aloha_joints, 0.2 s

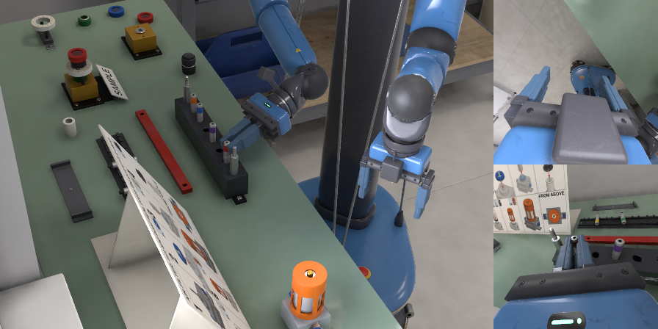R joints -49 -4 86 -77 -68 -87, 491 -49 938, 90 -34 -27, -35 -94 0, 11. L joints 11 17 97 0 -114 -11, 520 299 981, 0 0 -100, 0 -100 0, 94. Torso joints 782. Base. Camera 1588 572 1980, -67 -35 -65, -49 87 2
[0.187, 0.299, 1.690, 0.000, -1.989, -0.187, 1.00, -0.858, -0.071, 1.495, -1.340, -1.192, -1.512, 0.12, 0.782, 0.000, 0.000, 0.000]

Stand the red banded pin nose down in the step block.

[0.188, 0.298, 1.691, 0.000, -1.989, -0.188, 1.00, -0.861, -0.071, 1.485, -1.338, -1.191, -1.504, 0.00, 0.782, 0.000, 0.000, 0.000]
